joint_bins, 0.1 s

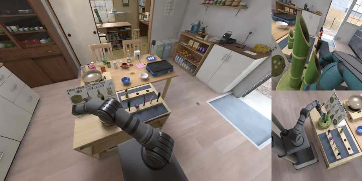R joints -40 59 7 67 136 -84 -4, 489 231 186, 43 -12 -90, -26 -97 1, 48, tips 13 8 105, 18 69 106, 4 69 105. Torso joints 595. Base. Camera 14 131 847, 63 -25 -73, -36 -93 0

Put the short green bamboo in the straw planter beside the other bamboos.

127 127 128 131 128 128 129 151 128 128 128 128 128 128 128 128 128 128 128 128 128
